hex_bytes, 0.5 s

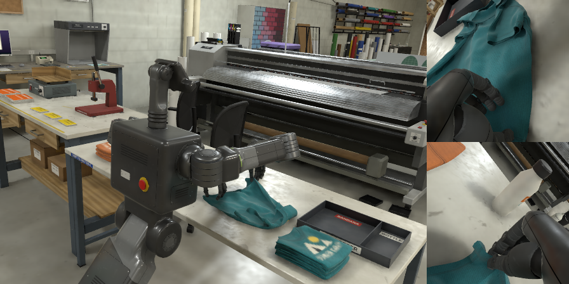R 227 712 1655, 3 100 9, 28 -10 95, 0, tips 15 42 126, 20 54 127, 2 48 126, -12 47 122, -27 49 109. L 43 756 1537, 0 100 0, -93 0 36, 35, tips 15 -22 124, 21 -72 126, 4 -72 125, -13 -73 121, -27 -75 109. Base. Camera 778, 2 31 95, 100 -6 0

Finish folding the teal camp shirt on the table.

800800800800800800FE88008008008008008008008008008008008008008008007FE7FF838800800800A17800800800800800800800800800800800800800800800800800800
